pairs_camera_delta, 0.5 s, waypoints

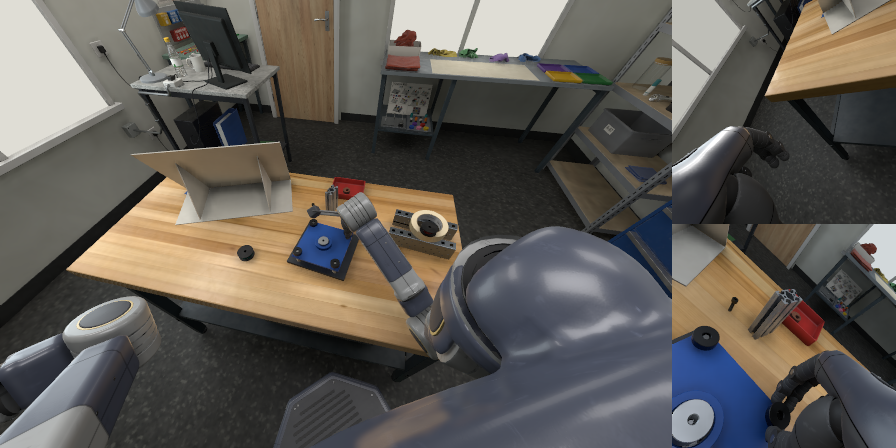R 39 22 731, -1 65 76, 9 -76 65, 20, tips 15 27 124, 24 62 126, 6 62 125, -10 43 56, -22 42 51. L -597 305 387, 0 65 76, 50 66 -56, 73, tips 15 -3 125, 24 -91 126, 6 -91 126, -10 -40 66, -21 -39 60. Base. Head -30 50. Camera 1437, 0 -65 -76

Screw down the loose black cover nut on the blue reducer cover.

R: position x=-1 y=+0 z=-1 rotation rx=-0.1 ry=+25.3 rz=+29.1 grip=-15 thumb thumb_x=+3 thumb_y=+17 thumb_z=-5 index index_x=-2 index_y=-9 index_z=-3 middle middle_x=+0 middle_y=-7 middle_z=-3 ring ring_x=+0 ring_y=+0 ring_z=+0 little little_x=+0 little_y=+0 little_z=+0 | L: position x=+0 y=+0 z=+0 rotation rx=+0.1 ry=+0.1 rz=+0.0 grip=+1 thumb thumb_x=+0 thumb_y=+1 thumb_z=+0 index index_x=+0 index_y=+0 index_z=+0 middle middle_x=+0 middle_y=+0 middle_z=+0 ring ring_x=+0 ring_y=+0 ring_z=+0 little little_x=+0 little_y=+0 little_z=+0 | base forward=+0 left=+0 turn_left=+0.0
